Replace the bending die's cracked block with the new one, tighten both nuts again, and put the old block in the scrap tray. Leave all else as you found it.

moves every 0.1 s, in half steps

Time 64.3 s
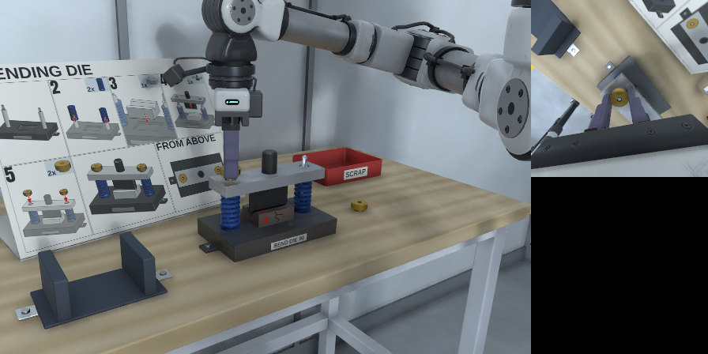C518 R490554426500600500483500599029e570513465

R500500500500474500500
hold
hold
hold
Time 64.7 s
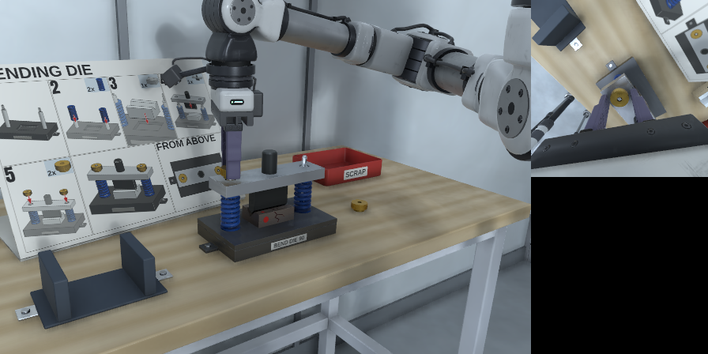C518 R490554426500600500478500598038e570514465

R500500500500508500500
R500500500500546500500e502490500
R500500500500588500500e504482499
R500500500500610500500e506476499
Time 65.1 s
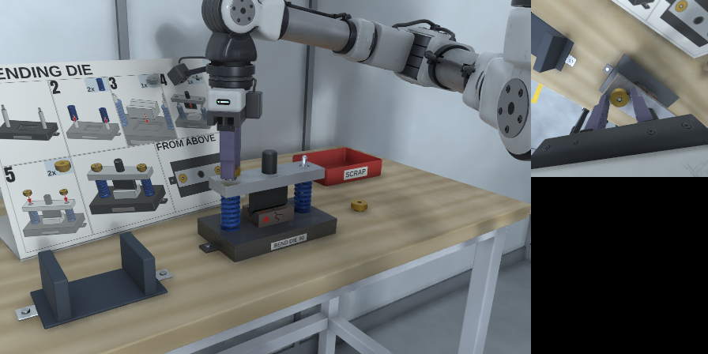C518 R490554426500600500521500598038e570512465

R500500500500614500500
R500500500500614500500e506476499
R500500500500612500500
R500500500500612500500e505472497
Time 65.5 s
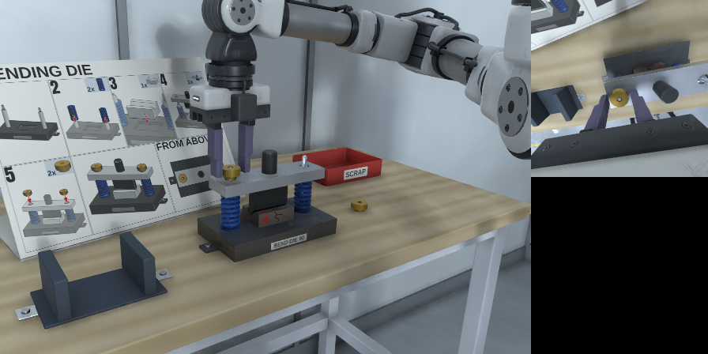C518 R490554426500600500586500551038e571507464

R500500500500612500500
R500498500500614500500e505476497
R500498500500614500500e507472496
R500500500500614500500
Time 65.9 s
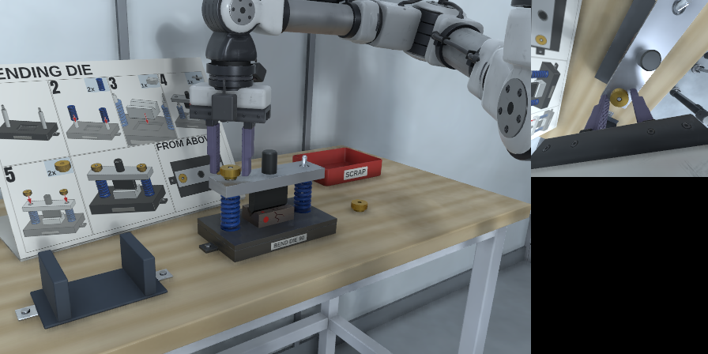C518 R490554426500600500596500471038e572501464

R500500500500612500500e505472495
R500500500500612502500e509468494
R500500500500614500500
R500500500498614500500e504466491
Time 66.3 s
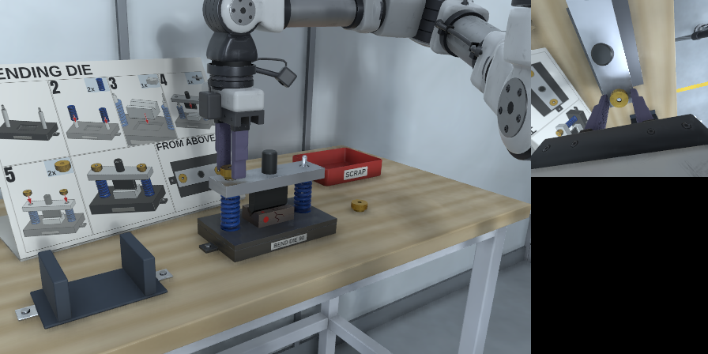C518 R490554426500600500543500410038e573495462

R498500500498612500500
R500498500500612500500
R500500500500614500500e500496498
R500500500500614500500
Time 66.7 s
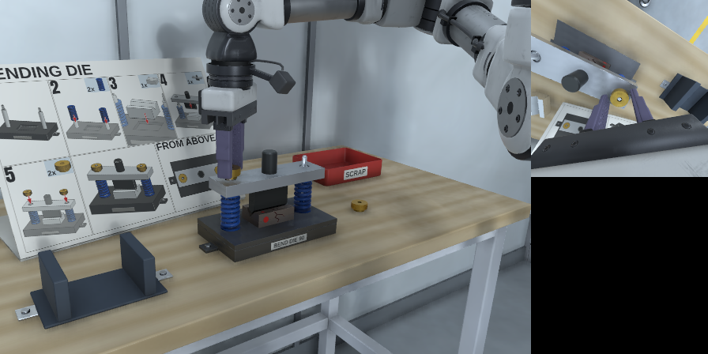C518 R490554426499600500463500407038e573490461

R500500500500612500500e500504502
R500500500500612500500e500504502
R500500500498614500500
R500500500500614500500e502502502
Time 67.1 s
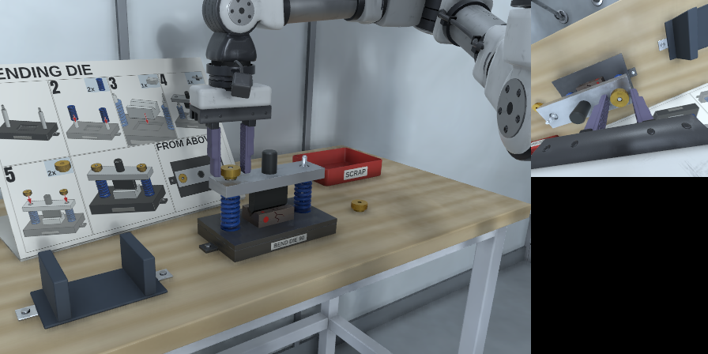C518 R490554427500600500406500465038e573490461

R500500500500612500500
R500502500500612500500e500494498
R500500500500614500500e500504502
R500498500500614502500
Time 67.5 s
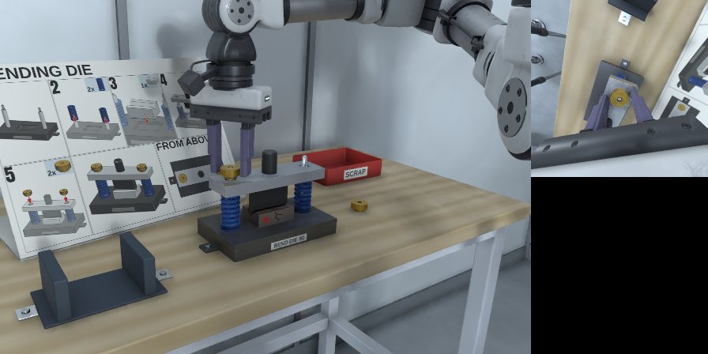C518 R490554426500600500411500545038e573490461

R500500500500606502478
R500500500500568500500
R500500500500526500500
hold
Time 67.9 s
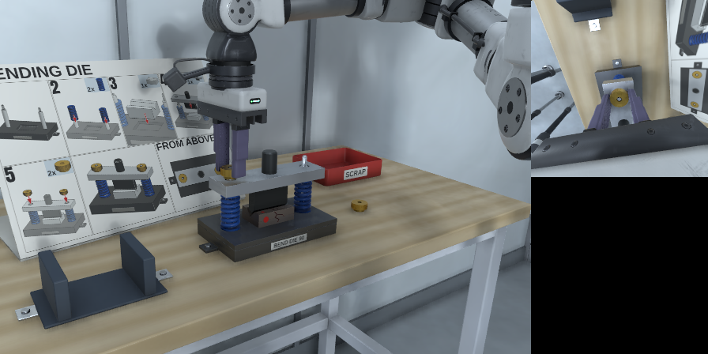C518 R490554426499600500436500577030e574488460

hold
hold
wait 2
R500500500500454500500
R500500500500408500500e498526509
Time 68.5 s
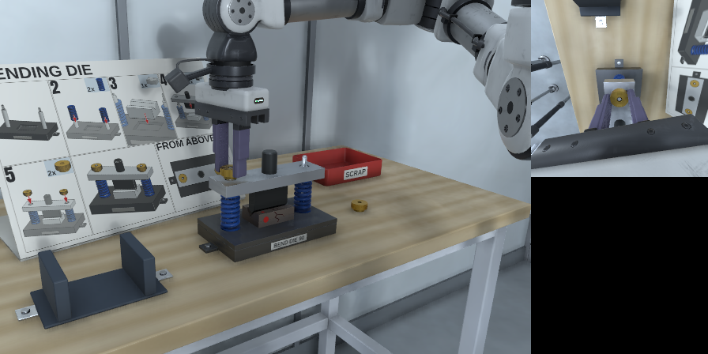C518 R490554426499600500421500561029e574489461

R500500500500388500500
R500500500500386500500
R500500500500386500500e498534509
R500500500500386500500
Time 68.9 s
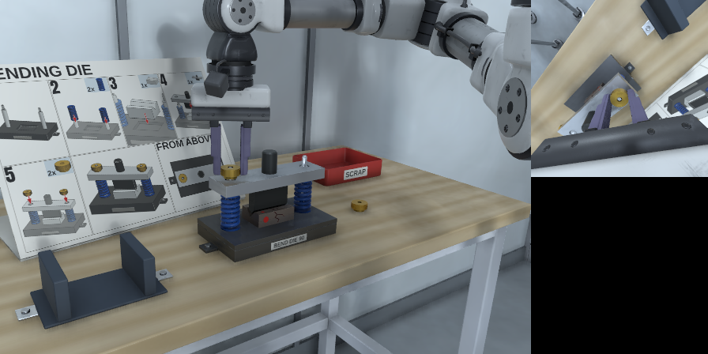C518 R490554426499600500402499482029e573497463

R500500500500386500500e495528505
R500500500500386500500
R500500500502386500500
R500500500502388500500e493524504
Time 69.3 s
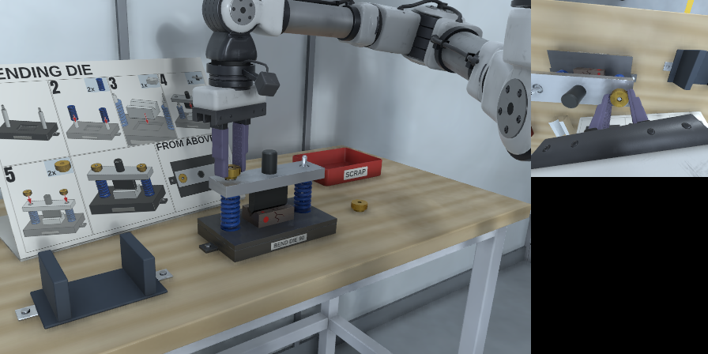C518 R490554426499600500447499415029e572503464

R500500500500388500500
R500500500500386500500e497520503
R500500500502386500500
R500500500502386500500
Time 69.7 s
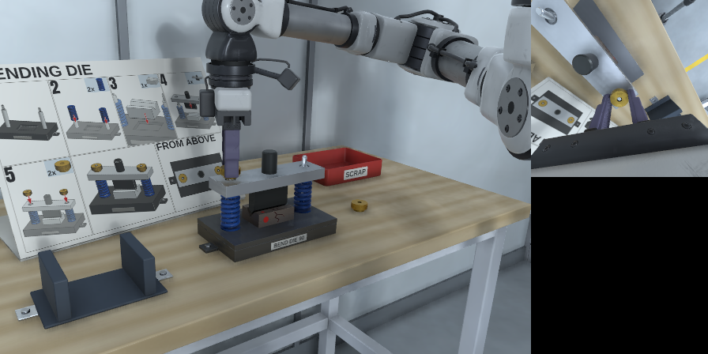C518 R489554426499600500526500403029e571508465

R500500500500386500500e494522501
R500500500500386500500e498508500
R500500500502386500500e504482499
R500500500500386500500e504484499
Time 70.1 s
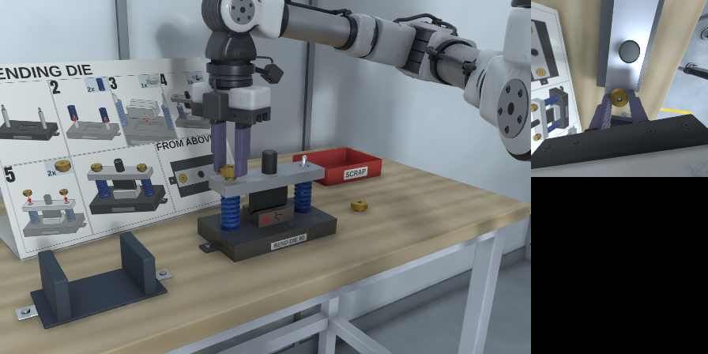C518 R490554426500600500589500454029e571509465

R500500500500386500500
R500500500500386500500e498518502
R500500500500386500500e502492500
R500500500500386502500e506484499
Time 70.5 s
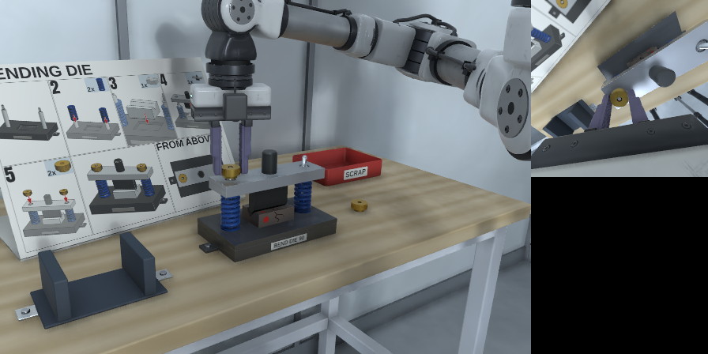C518 R490554426500600500594500535029e570510465

R500500500500386500500
R500500500500386500500e498518502
R500500500500386500500e504498501
R500500500500388500500e508484500
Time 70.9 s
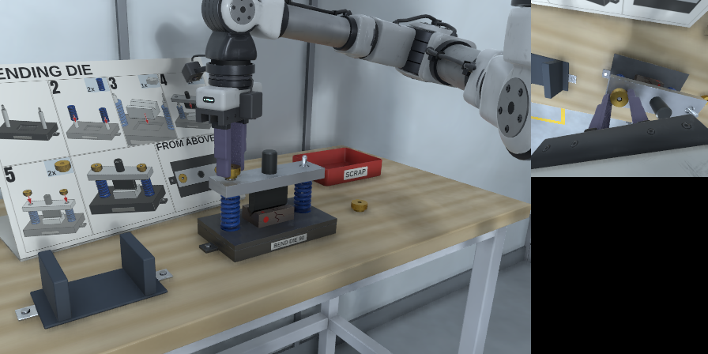C518 R490554426500600500537500593029e570510465

R500500500500388500500e502494500
R500500500500394500510
R500500500500432500509
R500500500500474500500
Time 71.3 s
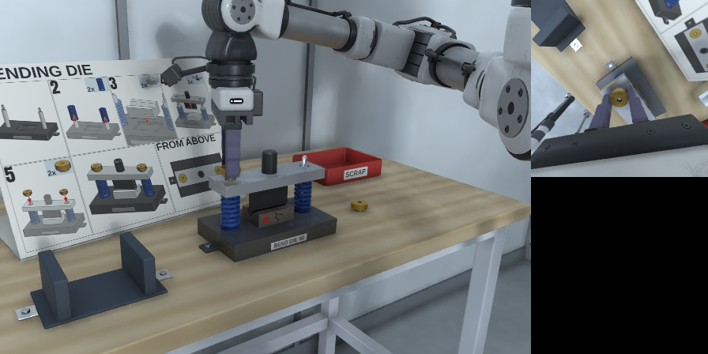C518 R490554426500600500479500598029e570511465

hold
hold
R500500500500500500500
R500500500500508500500
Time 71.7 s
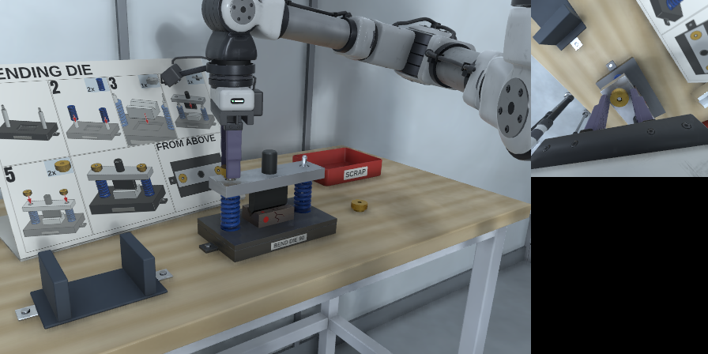C518 R490554426500600500478500597038e570511465

R500500500500546500500e504486499
R500500500500588500500
R500500500500608500500e506478499
R500500500500612500500
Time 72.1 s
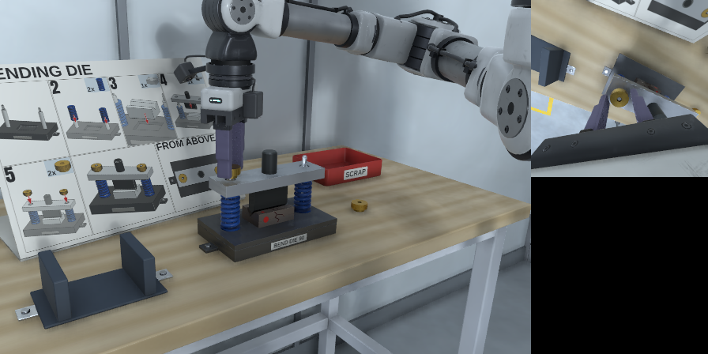C518 R490554426499600500539500592038e571508465

R500500500500614500500e505472497
R500500500500614500500
R500500500500612500500e503472495
R500498500500612500500
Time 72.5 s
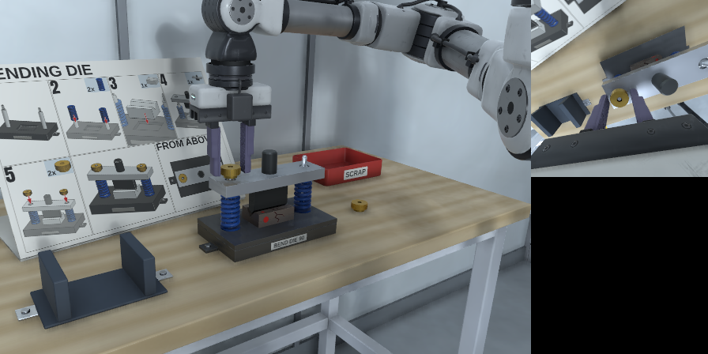C518 R490554426500600500594500534038e572503464

R500498500500614500500e507468494
R500500500500614500500
R500500500500614500500e507466492
R500500500500612502500
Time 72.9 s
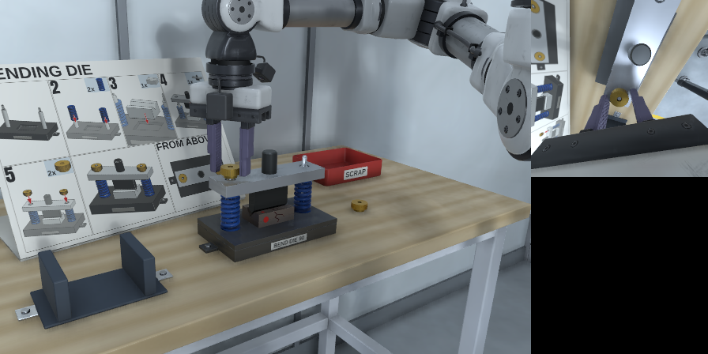C518 R490554426500600500588500453038e573496462

R500500502500612500500e506464490
R500500500498612500500
R500498500500614500500e501484496
R500500500500614500500e500498500
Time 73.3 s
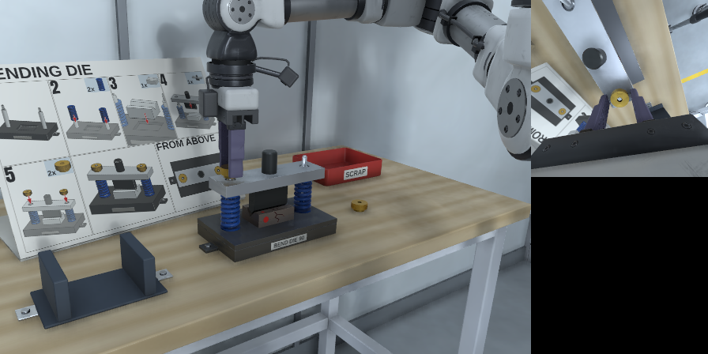C518 R490554426500600500525500403038e574490461

R500500500500612500500
R500500500500612500500e498508502
R500500500500614500500
R500502500498614502500e502506502
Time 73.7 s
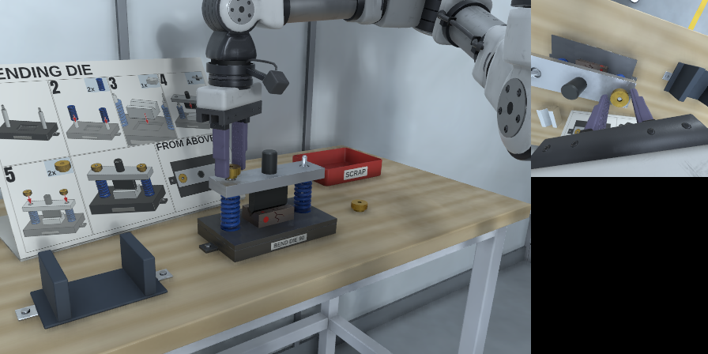C518 R490554427500600500446500416038e573491461

R500500500500614502500e502502502
R500500498500612500500
R500500500498612500500e500502500
R500500500498614500500
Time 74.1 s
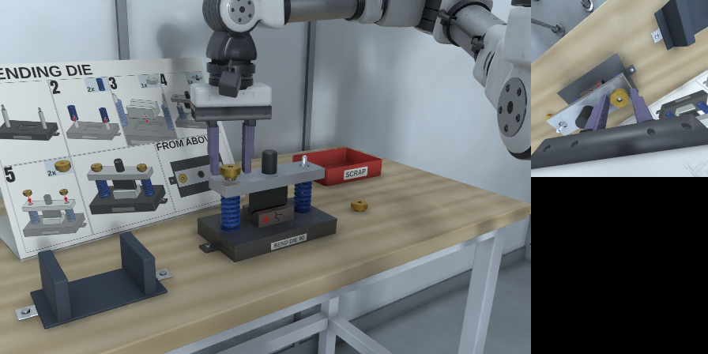C518 R490554426499600500402499483038e573490461

R500500500500614500500e502496500
R500498500500612500500e498508502
R500500500500612500500
R500500502500606500478
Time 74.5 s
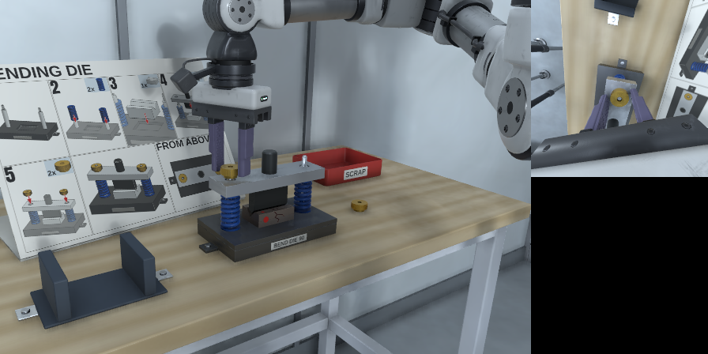C518 R490554427500600500420500560038e574491461

R500500500500568500500
R500500498500526500500
hold
R500500500500500500500
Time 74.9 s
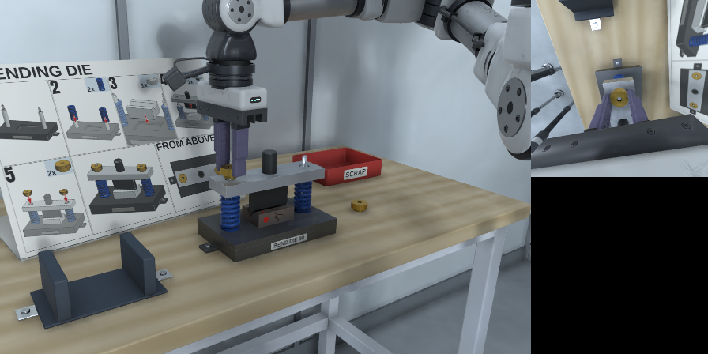C518 R490554426500600500434500575029e573488460

hold
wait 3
R500500500500454500500e501510504
R500500500500408500500
R500500500500388500500e498534511
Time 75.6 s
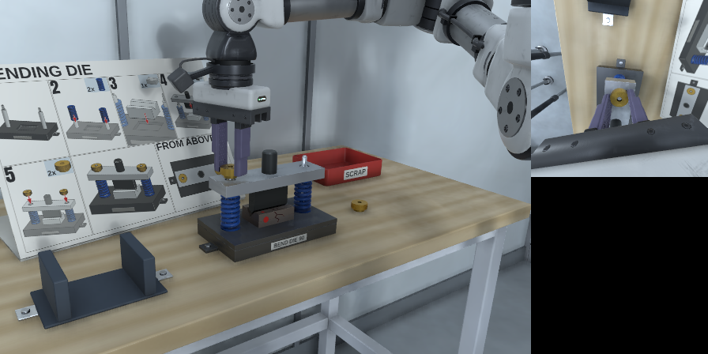C518 R490554426500600500414500551029e573491461

R500498500500388500500
R500498500500388500500e498532509
R500498500500386500500
R500498500500386500500e497528507
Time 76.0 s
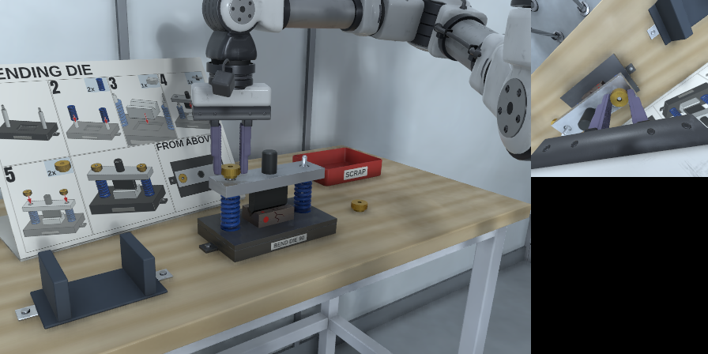C518 R490554426500600500404499471029e573498463

R500498500500386500500
R500498500500386500500
R500498500500388500500e497526505
R502498500500388500500
